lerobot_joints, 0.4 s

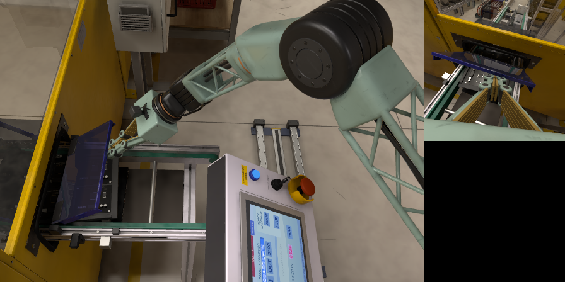R joints -40 60 86 80 39 52, 661 807 228, -13 69 -71, 98 19 0, 0. Torso joints 255. Camera 88 595 1171, 55 -8 -83, -3 -100 8
{"j1.pos": -40.3, "j2.pos": 60.2, "j3.pos": 85.6, "j4.pos": 79.5, "j5.pos": 38.7, "j6.pos": 51.8, "grip.pos": 0, "t1.pos": 255.1}

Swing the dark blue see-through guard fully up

{"j1.pos": -45.8, "j2.pos": 56.8, "j3.pos": 79.5, "j4.pos": 60.5, "j5.pos": 32.3, "j6.pos": 80.8, "grip.pos": 0, "t1.pos": 255.0}
